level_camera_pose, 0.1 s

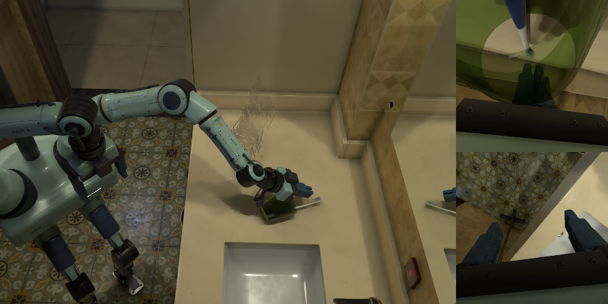R -284 827 593, 0 100 0, 73 0 69, 94. L 255 1116 774, 82 56 12, -16 3 99, 5. Camera 1961, 1 77 64, 100 -1 0
R429707398500600500573500569094 L564779443582556512484503599005

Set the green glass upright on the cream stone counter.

R430707398500600500573500569094 L564777444583553514484499599012
